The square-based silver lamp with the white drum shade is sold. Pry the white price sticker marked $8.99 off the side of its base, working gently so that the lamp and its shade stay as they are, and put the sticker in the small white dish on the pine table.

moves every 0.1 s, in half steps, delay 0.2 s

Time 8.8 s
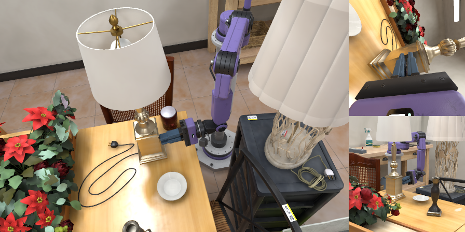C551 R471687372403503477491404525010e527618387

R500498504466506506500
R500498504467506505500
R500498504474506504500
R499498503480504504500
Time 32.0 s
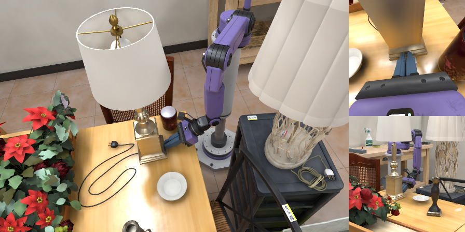C551 R474710380417554485481499598006e522612390

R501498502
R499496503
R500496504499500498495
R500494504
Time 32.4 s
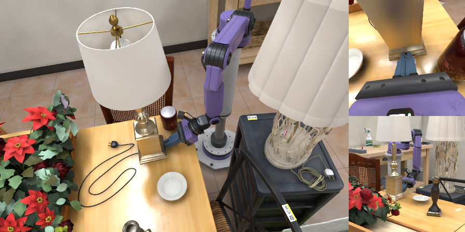C551 R474710381417554484481499598004e521611391

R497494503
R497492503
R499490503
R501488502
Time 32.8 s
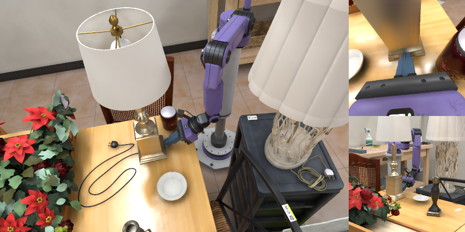C551 R474709382418555484481500598001e521610391

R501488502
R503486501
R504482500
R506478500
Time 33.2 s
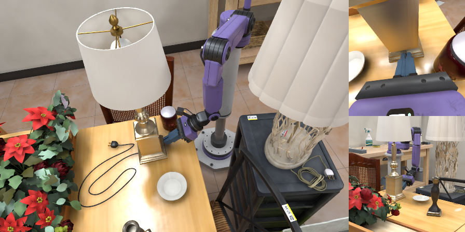C551 R474706382418555484481500598003e521607392

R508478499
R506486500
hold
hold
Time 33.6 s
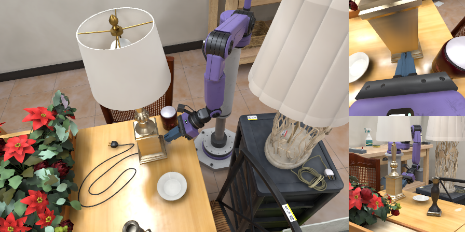C551 R475702382418555484481500598002e522603393

hold
R515488474500490500500
R529478445501480497500
R530474421503472497500
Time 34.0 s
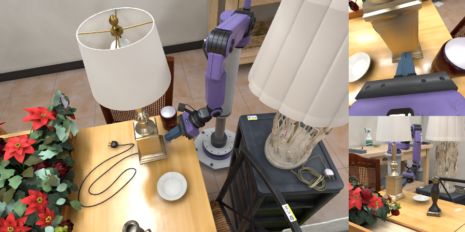C551 R475701382418555483480500598000e523602393

R519476405502468495500
R508482399500468496500
R499488397501468497500
R493498399503470497500
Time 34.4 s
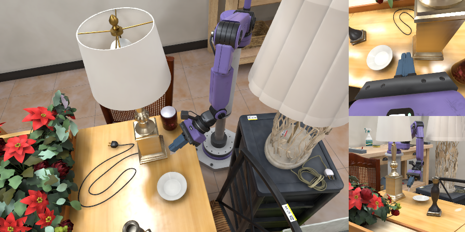C551 R481695363425558467459500591000e528597393

R489506405502472495500
R489512420500478496500
R489514442499484498500
R493510468
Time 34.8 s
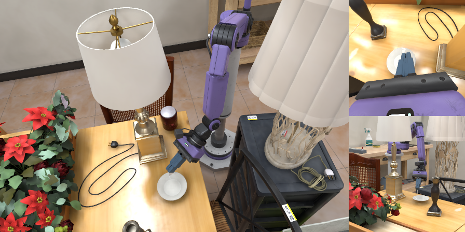C551 R479695342435560453441500581000e525598392

R496504491
hold
hold
R500514504
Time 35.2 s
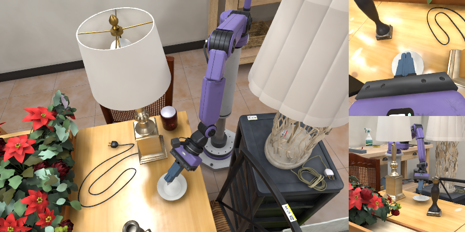C551 R478697336438560450437500578000e524602391

R498526505
R496526506
R497520503
R499518503
R500514500
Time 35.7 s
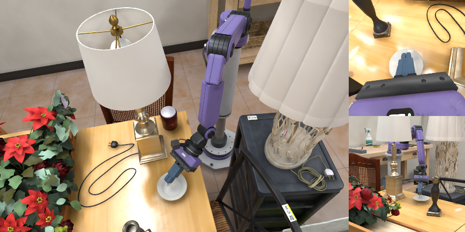C551 R477701337438560450437500578000e523605391

R500508500e503510503
R500508500502500499524e506508504
hold
hold
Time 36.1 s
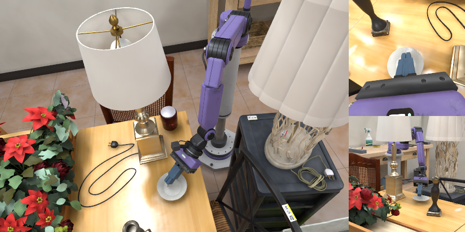C551 R477703337438560449437500577000e523607390

hold
R498504501500500500500
R500500500
hold
